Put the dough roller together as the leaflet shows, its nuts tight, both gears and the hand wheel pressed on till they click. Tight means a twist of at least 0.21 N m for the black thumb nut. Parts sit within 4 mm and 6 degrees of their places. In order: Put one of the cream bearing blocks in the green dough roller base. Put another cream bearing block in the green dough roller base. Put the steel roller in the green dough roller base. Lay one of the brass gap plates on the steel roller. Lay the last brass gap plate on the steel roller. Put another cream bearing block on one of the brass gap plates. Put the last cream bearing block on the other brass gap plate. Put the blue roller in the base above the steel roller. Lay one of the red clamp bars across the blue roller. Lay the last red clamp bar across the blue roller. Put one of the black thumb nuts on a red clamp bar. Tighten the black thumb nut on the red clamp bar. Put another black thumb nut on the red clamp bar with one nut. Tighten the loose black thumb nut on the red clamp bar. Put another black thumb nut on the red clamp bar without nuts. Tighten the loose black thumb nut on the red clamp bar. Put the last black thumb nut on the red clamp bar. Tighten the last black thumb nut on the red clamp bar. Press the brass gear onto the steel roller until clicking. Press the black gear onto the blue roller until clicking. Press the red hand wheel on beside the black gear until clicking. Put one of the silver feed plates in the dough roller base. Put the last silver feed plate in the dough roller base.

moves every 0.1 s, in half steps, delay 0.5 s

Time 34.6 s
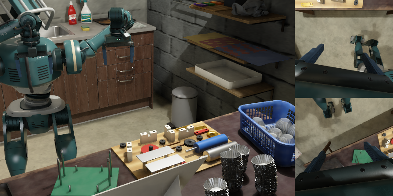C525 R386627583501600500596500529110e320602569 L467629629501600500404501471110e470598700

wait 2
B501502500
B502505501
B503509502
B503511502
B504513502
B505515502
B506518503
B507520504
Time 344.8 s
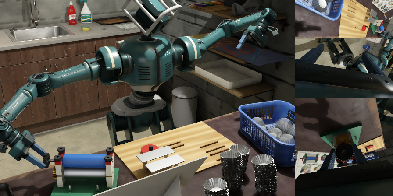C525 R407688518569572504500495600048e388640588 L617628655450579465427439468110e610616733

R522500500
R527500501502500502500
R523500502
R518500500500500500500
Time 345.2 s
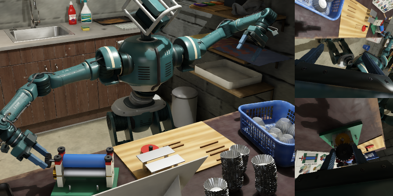C525 R409688518569572504500495600048e387640588 L617628655450579465427439468110e610616733

R512500500
R510500500
R510500500
hold
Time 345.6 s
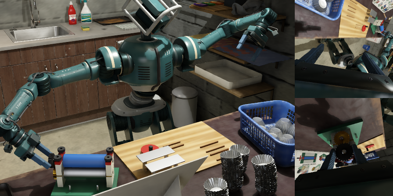C525 R413688518569572504500495600048e387639589 L617628655450579465427439468110e610616733

hold
hold
R502500500
R498500498
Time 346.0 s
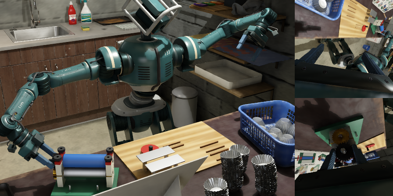C525 R416687518569572504500495600048e386639589 L617628655450579465427439468110e610616733

R494500499
R492500500
hold
hold
R498500500500500500540
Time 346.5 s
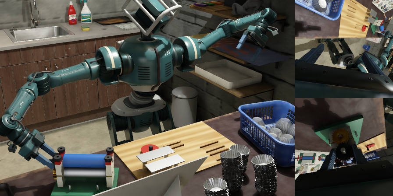C525 R416687518569572504500494600048e387639589 L617628655450579465427439468110e610616733

R496500501500500500540
R498500500500500500540
R500500500500500500538
hold
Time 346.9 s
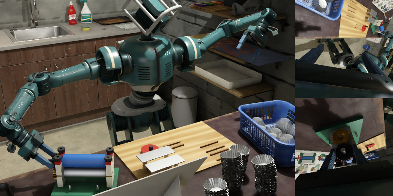C525 R415687518569572504500494600048e387639589 L617628655450579465428439467110e610616733

hold
hold
hold
R500496500
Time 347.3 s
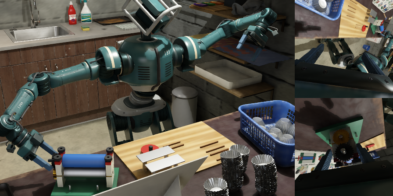C525 R415687518569572504500494600074e387639589 L617628655450579465427439468110e610616733

R494476499
R485452499
R485432499
R496424501496496501500
